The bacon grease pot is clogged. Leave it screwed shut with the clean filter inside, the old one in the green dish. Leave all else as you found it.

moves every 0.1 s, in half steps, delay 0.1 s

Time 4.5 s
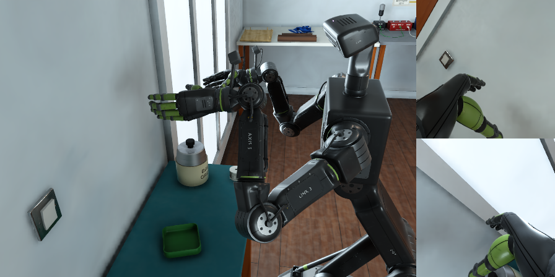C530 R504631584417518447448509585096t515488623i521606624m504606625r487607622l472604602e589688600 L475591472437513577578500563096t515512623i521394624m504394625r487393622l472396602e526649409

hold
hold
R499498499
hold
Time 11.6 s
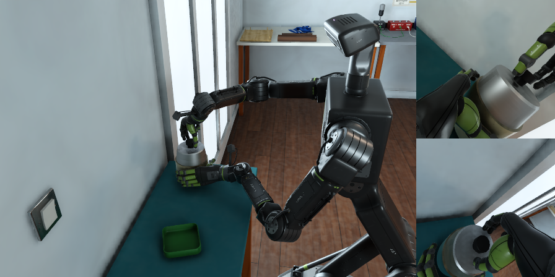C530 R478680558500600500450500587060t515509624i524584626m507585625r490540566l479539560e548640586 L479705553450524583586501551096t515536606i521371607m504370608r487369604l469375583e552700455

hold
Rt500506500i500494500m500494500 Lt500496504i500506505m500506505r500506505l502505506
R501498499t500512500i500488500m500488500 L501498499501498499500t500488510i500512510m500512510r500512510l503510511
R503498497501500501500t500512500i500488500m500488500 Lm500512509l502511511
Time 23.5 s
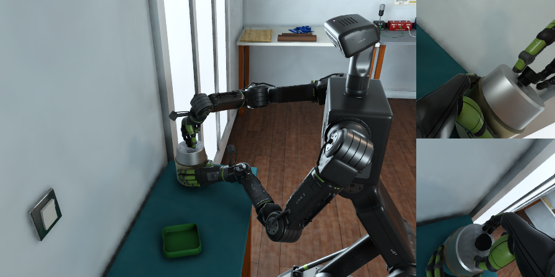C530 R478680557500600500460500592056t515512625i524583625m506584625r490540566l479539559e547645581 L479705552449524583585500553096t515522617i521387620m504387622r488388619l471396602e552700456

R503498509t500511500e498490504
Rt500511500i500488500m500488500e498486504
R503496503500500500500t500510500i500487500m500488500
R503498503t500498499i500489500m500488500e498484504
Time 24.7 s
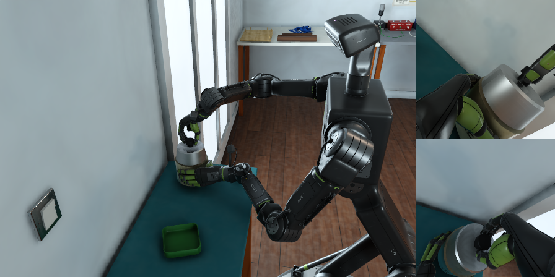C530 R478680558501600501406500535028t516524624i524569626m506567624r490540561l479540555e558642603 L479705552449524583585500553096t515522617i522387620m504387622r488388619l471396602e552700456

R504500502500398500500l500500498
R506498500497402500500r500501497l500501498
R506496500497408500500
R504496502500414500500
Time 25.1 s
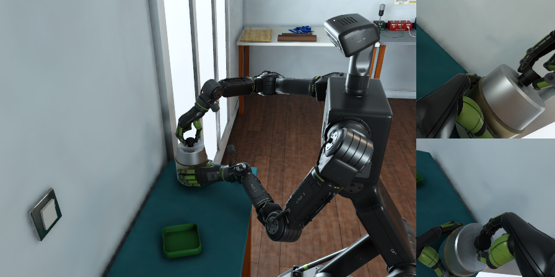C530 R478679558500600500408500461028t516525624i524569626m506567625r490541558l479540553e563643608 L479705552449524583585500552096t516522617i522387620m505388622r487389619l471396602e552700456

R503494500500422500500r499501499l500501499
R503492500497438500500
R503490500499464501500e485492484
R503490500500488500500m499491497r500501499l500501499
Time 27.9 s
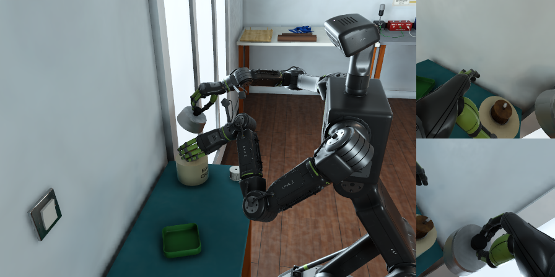C530 R487659593444582514418447480024t515526624i525568626m506561624r490543556l478542551e599650630 L485675545463571560585500552096t515535607i521371608m504371609r487371605l470377586e533683467

R509500521497516514500 L496502507492500494500
hold
hold
R500496494503500500500
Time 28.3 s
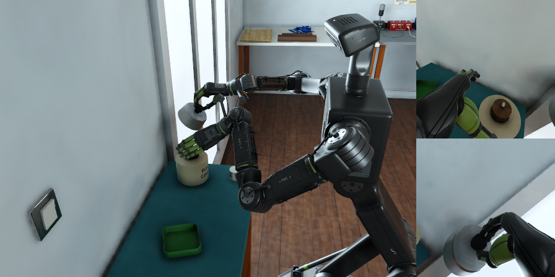C530 R489660597439577518421440488024t515526624i525568626m506561624r490543556l478542551e601652630 L484676547466575556585500552096t515535607i521371608m504371609r487371605l470377586e532682469

hold
hold
hold
hold
hold
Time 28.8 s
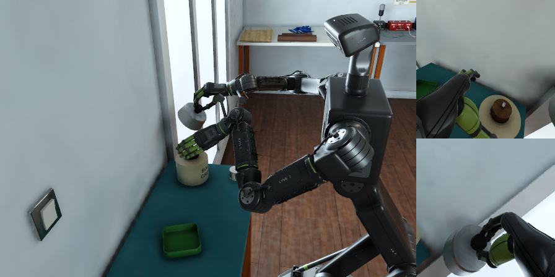C530 R488660597439577519421440487024t515526624i525568626m506561624r490543556l478542551e601652630 L484676547465575556585500552096t515535607i521371608m504371609r487371605l470377586e532682469

R502496496 L502498496
Rt505519495
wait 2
Li500501501
Lt501496505i501506506m500503503r500509505l499500500
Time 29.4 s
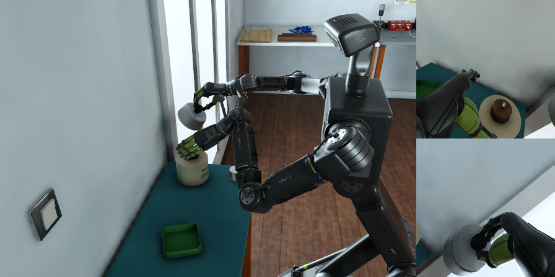C530 R488660597439577519421440487024t517526625i525568626m506561624r490543556l478542551e601652630 L484676546465575556585500552096t515535607i521371608m504371609r487371605l470377586e532682469

Lt503489510i502514512m501511509r500543510l501519514
Rt502520495i497483495m500498499 Lt498481513i502518513m502518513r501580487l505560516
Lt501482511i502515510m502519513r502576464l509580488
Lt502487507i501511506m501514508r505545456l507562460
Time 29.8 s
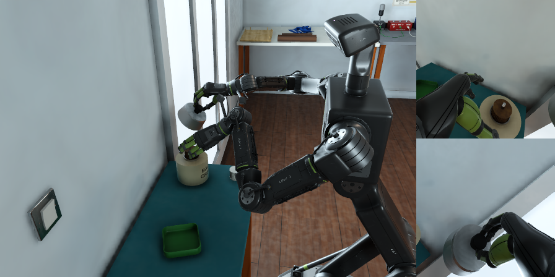C530 R488660597439577519421440487024t516526625i524568626m506561624r490543556l478542551e601652630 L484676546465575556585500552096t514519620i524388621m506387622r487448597l472434602e532682469

Lt503494503i500506503r503512474l507528461
Lt499497501r500502487l502504479
Lt498499500
L497508506t498488501i500512501m500512500r500500496l500499496
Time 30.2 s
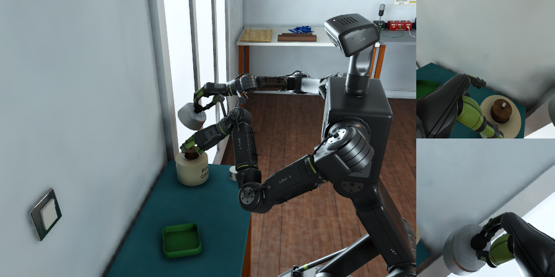C530 R488660597439577519421440487024t516526625i524568626m506561624r490543556l478542551e601652630 L484676546465575556585500552096t516512623i524394624m506394625r490460568l479461562e532682469

L487528521t499495502i500503501m500503501r500500498
R503496497 L481542529500502500500t500494501i500504500m500504500
L479548533t500498501i500504500m500505500
L481542529t500498500i500505500m500504500
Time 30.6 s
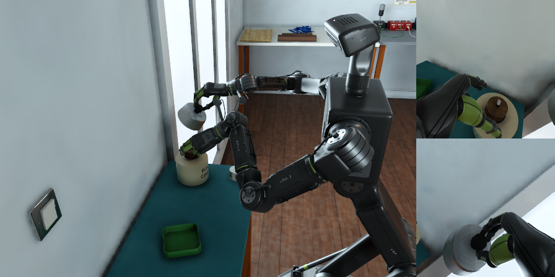C530 R488659597439577519421440487024t516526625i524568626m506561624r490543556l478542551e601652630 L480684553466576556586500552089t515505624i524402625m506401625r490460566l478461560e534683472

L485532522i500504500m500505500
L493518513
L498506504
Lt500502500
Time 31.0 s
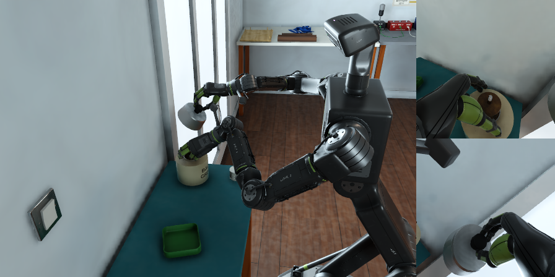C530 R488659597439577519421440487024t516526625i524568626m506561624r490543556l478542551e601652630 L477689557466575556586500552082t515503625i524406625m506406625r490460566l478461560e535683474

Lt500497501i500504501m500504500r500500498l501500499
Lt500498499i501500500m501500500r501500500l501500500
Lt500499499i500499500m500499500r500500501
Lm500498500r500500501
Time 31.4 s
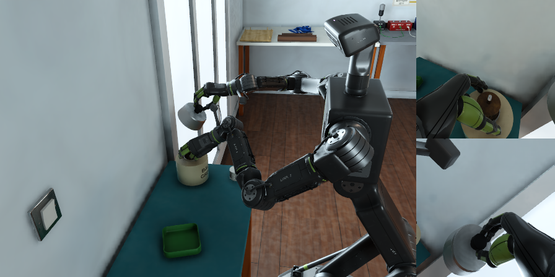C530 R488659597439577519421440487024t516526625i524568626m506561624r490543556l478542551e601652630 L478689557466575556586500552080t515501625i524406626m506406625r491460566l479461559e535683474

Li500499500
Lt500498500i500501500m500502500
Lt500488500i500511500m500512500
Lt500488500
Lt500489500i500510500m500512500
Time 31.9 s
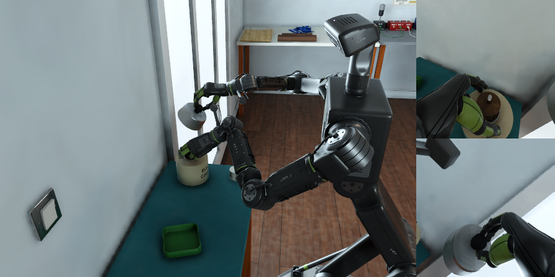C530 R488659597439577519421440487024t516526625i524568626m506561624r490543556l478542551e601652630 L478689557466575556586500552070t515497625i524411626m506412626r490460566l479461559e535683474

Lt500489500i500511500m500511500
Lt500489500i500510500m500505500
L502490496i500505500m500505500e492492500
Rt502519494m500499499e499494501 L502470496t500500499i500500499m500502499
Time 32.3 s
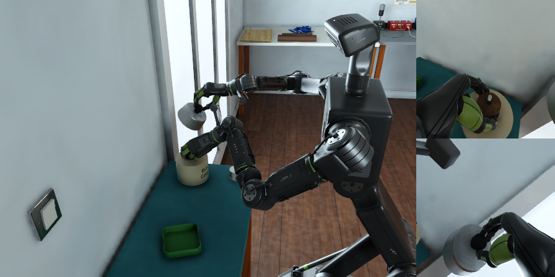C530 R488659597439577519421440487024t516526625i524568626m506561624r490543556l478542551e601652630 L478689557466575556586500552049t515487625i524423626m506422626r490460566l479461559e535682474

L500452497t501496499i500502499m500505498r500500498l500500499
L501444499t501491499i499505499m500507498r500500497l500500497e474466508
L501440499t501489500e467456503
L502430496t501488499i499506500m500507499r500500497e473458509
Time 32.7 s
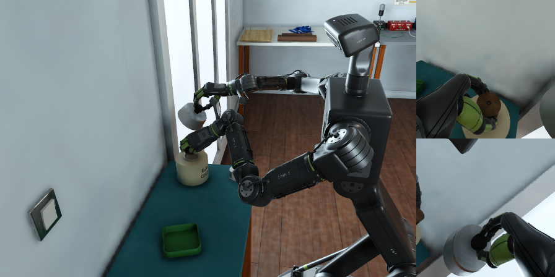C530 R488660597439577519421440487024t515526624i524568626m506562623r490543556l478542551e601652630 L477679557466575556586500552048t515487624i524423625m506423625r490460564l479461558e529676475

L502432482501498499500t500488499r500500497l501499498e480468505
L498454449501494499500l501499498
L496480418500490500500r500500497l501499498
L495508402500488500500r500500497l500500498
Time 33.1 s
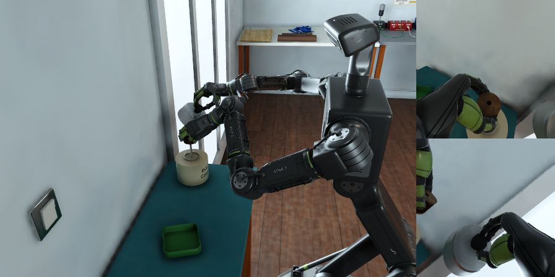C530 R488660597439577518421440487024t515526624i524568626m506562623r490543556l478542551e601652630 L477668550465575556584499554048t515486624i523424626m506424625r490460561l479460555e526673470

L494522398500486500500e503528428
L494530398500486500500r500499497l500500498
L496530399500486500500
L496530399499486499500
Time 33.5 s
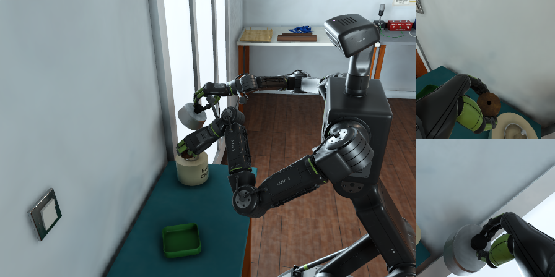C530 R488659597439577519421440487024t515526624i524568626m506562623r490543556l478542551e601652630 L475673527459575552578499562048t515486624i523424626m506424625r491460558l479460553e529680453

L496528399499486499500r499499499l500499499
L496528397500486500500
L494528398499486501500
L496528399499486501500i500505499r500498499l500499499
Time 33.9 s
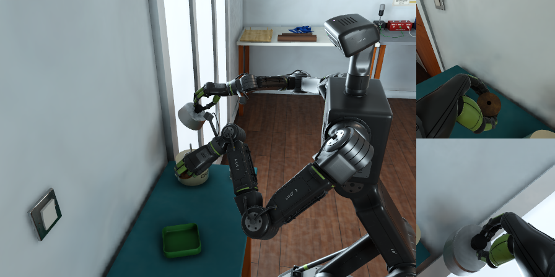C530 R488659597439577519421440487024t515526624i524568626m506562623r490543556l478542551e601652631 L474680505454575547571499570048t515486624i523424626m506424625r490459557l478459552e535685437

L496530399500486500500
L496530399500486500500e539500422
L494530401500486500500e539494422
L495532405500486500500e543494429
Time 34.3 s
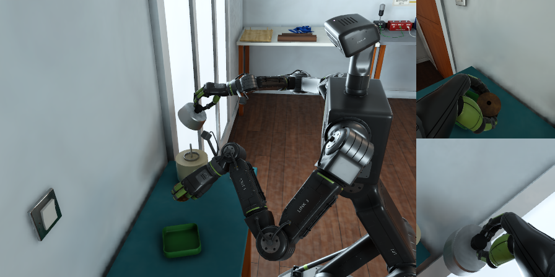C530 R488659597439577519421440487024t515526624i524568626m506562623r490543556l478542551e601652630 L472687483449575542563500577048t515486624i524424625m506424625r490457556l478458551e543686419

L498540416500486500500e542496443
L499546438500486500500e536500460
L500552456500488500500
L502548479499492501500
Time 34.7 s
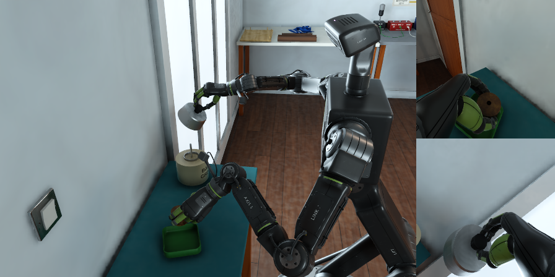C530 R488659596439577519421440487024t515526624i524568626m506562623r490543556l478542551e601652630 L470696467445575537555499583048t515486624i524424625m506424625r490457556l478458551e552686409

Rt504519495i497482494m500499500 L502538493499494501500
L501518499500496500500
hold
hold
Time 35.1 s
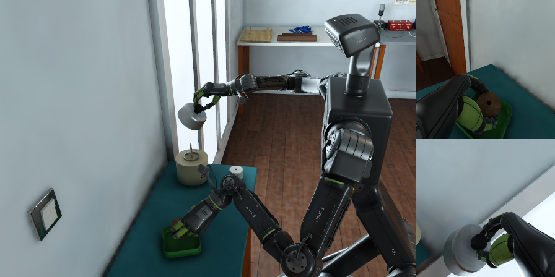C530 R488659597439577519421440487024t515526624i524568626m506562624r490543556l478542551e601652630 L470703465444575534552500585048t515486624i524424625m506424625r490457556l478458551e554688410

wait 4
L503498500
hold
hold
L503514500
L503532500
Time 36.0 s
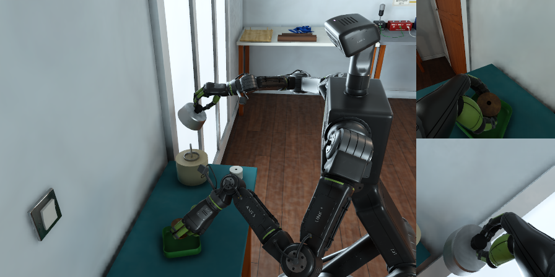C530 R488659597439577519421440487024t515526624i524568626m506562624r490543556l478542551e601652630 L470703465444575534552500585048t515486624i524424625m506424625r490457556l478458551e554688410

L501536499
L501530499
L501524499
L501516499e501500499
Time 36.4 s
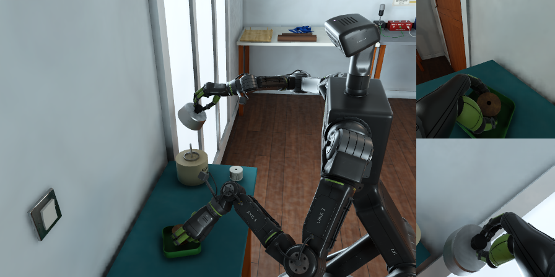C530 R488659597439577519421440487024t515526624i524568626m506562624r490543556l478542551e601652630 L470711465444575534552500585048t515486624i524424625m506424625r490457556l478458551e557690411

L503506500
hold
hold
L501498499
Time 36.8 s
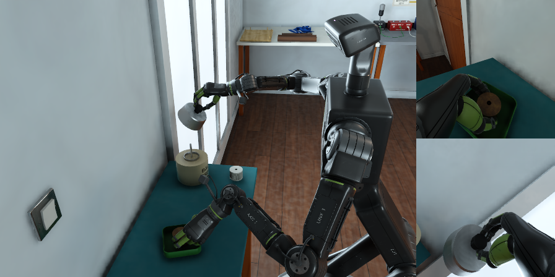C530 R488659597439577519421440487024t515526624i524568626m506562624r490543556l478542551e601652630 L470713465444575534552500585049t515487625i524423626m506423626r490457556l478458551e557690410

Lt501491499i500504500m500505499
Lt500497500i500501500m500502500
Lt500501500i500499500m500499500
Lt500503500i500497500m500497500
Lt500505500i500495500m500495500
Lt500510500i500489500m500488500r500502504l501502503
Lt500506500m500490500r500501504l501503504
Lt500503500m500494500r500502507l500501504
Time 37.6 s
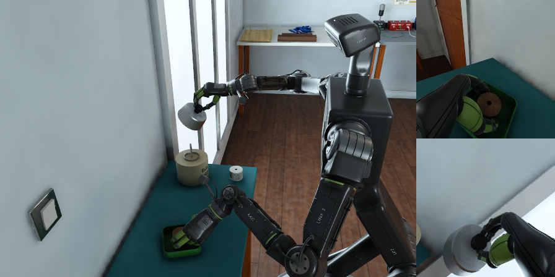C530 R488659597439577519421440487024t515526624i524568626m506562624r490543556l478542551e601652630 L470713465444575534552500585064t515494625i524415626m506415626r490458558l479459552e557690410

L504494499t500499500l500501502
L507478496r500500504l500500502
L511458497r500500502
L522444509500504500500r500500502l500500502
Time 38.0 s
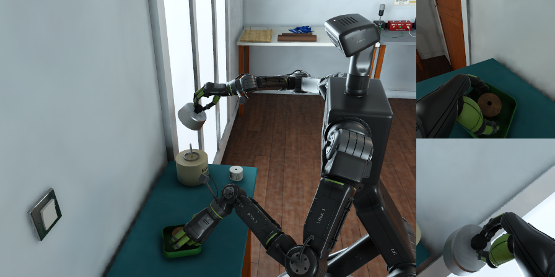C530 R488659597439577519421440487024t515526624i524568626m506562624r490543556l478542551e601652630 L471711465444575534552500585069t515495625i524411626m506412626r490459563l478460556e557689410

L536440526500510500500e487492498
L547458552500516500500r500500502l500500502e487500510
L553482574499522499500e492512524
L556492582499524499500e493518534
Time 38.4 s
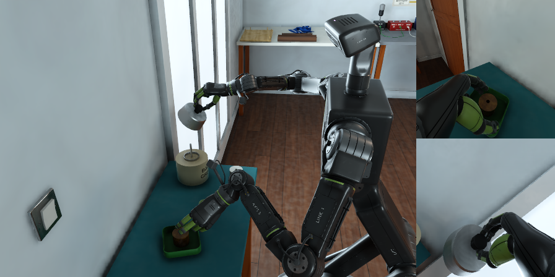C530 R488659597439577519421440487024t515526624i524568626m506562624r490543556l478542551e601652630 L480700473447575539560500580068t515495625i524411626m506412626r490459566l478460558e554689412

L557494584499522499500l501500501e493522539
L557494581500522500500e493520542
L557494581500524500500e495518544
L556494582499524499500l500501501e493518548
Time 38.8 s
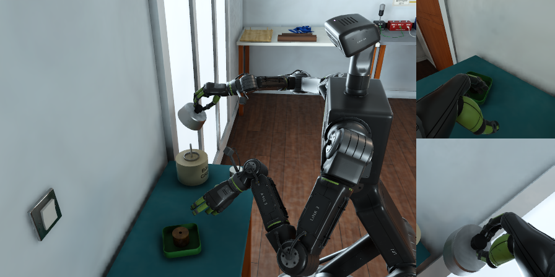C530 R488659597439577519421440487024t515526624i524568626m506562624r490543556l478542551e601652630 L492699492455576547573501569068t515495625i524411626m506412626r490459566l479460559e553694421

L556494582500524497500e493518554
L556494582501524499500e493518554
L557494581500522500500e493516556
L557494581499522499500e494514561
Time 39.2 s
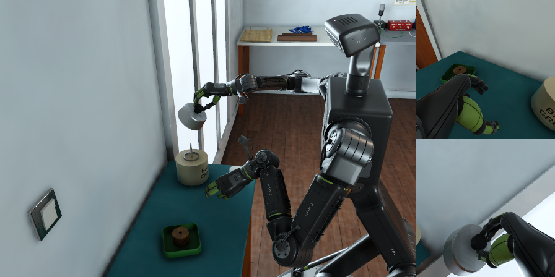C530 R488660597439577519421440487024t515526624i524568626m506562624r490543556l478542551e601652630 L505699511465577553584500555068t515495625i524411626m506412626r490459566l479461560e552698433

L554494581499524499500e497510561
L553496579500524500500e498508559
L550494573500522500500e499506557
L546496566500518497500e500504552
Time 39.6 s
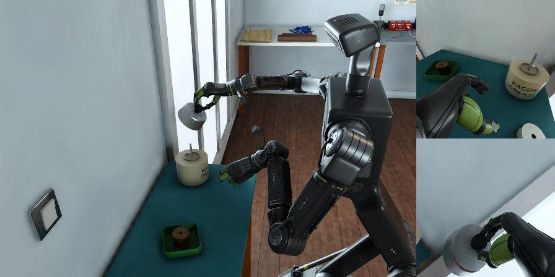C530 R488660597439577519421440487024t515526624i524568626m506562624r490543556l478542551e601652630 L517698529475578557592501540068t515495625i524411626m506412626r490459566l479461560e551700447

L541498558499516499500e500502544
L528506547500516500500e501500530
L516512534500512500500e501502516
L508508517501508499500
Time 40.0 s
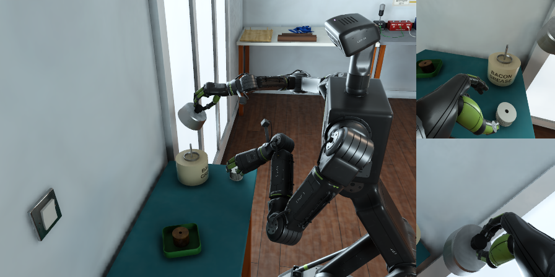C530 R488660597439577519421440487024t515526624i524568626m506562624r490543556l478542551e601652630 L525699542482578559596500528068t515495625i524411626m506412626r490459566l479461560e552700454

L503500503
hold
hold
hold
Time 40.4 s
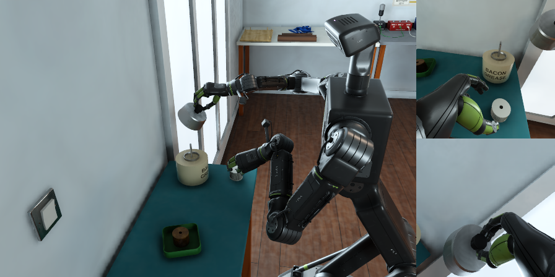C530 R488659597439577519421440487024t515526624i524568626m506562624r490543556l478542551e601652630 L526700543484578560597500526068t515495625i524411626m506412626r490459566l479461560e552700454

hold
L500498497
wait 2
L497520511t500506500i500494500m500494500
L491542528
L489550535500498503500
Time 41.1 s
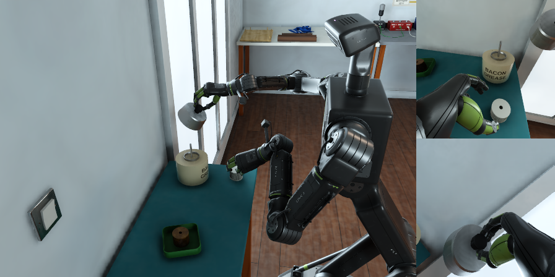C530 R488659597439577519421440487024t515526624i524568626m506562624r490543556l478542551e601652630 L525703545484578560597500526074t515497625i524408626m506409626r490459566l479461560e553700455

L491548534e504502516
L492540527
L495528518
L498514507
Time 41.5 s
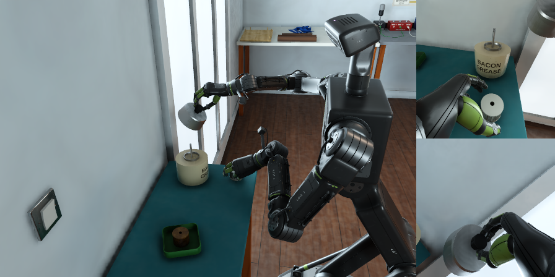C530 R488660597439577519421440487024t515526624i524568626m506562624r490543556l478542551e601652630 L522713552483578560596501527080t515501625i524406626m506406626r490459566l479461560e554701458

L500502500
hold
hold
L501498499t500495500i500505500m500505500
L503498500500502497500t500489500i500511500m500512500
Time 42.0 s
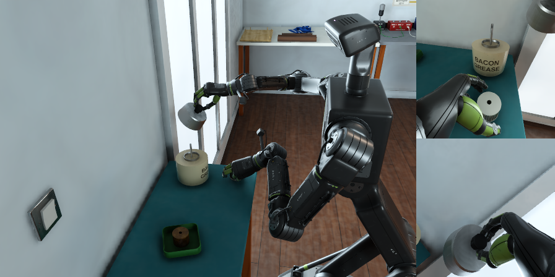C530 R488659597439577519421440487024t515526624i524568626m506562624r490543556l478542551e601652630 L522714553483578560596501527078t515500625i524406626m506407626r490459566l479461560e554701458

Lt500489500i500511500
Lt500490500i500511500m500512500
Rt503518495i498483494 Lt500490500i500511500
L501494499t500491500i500505500m500506500
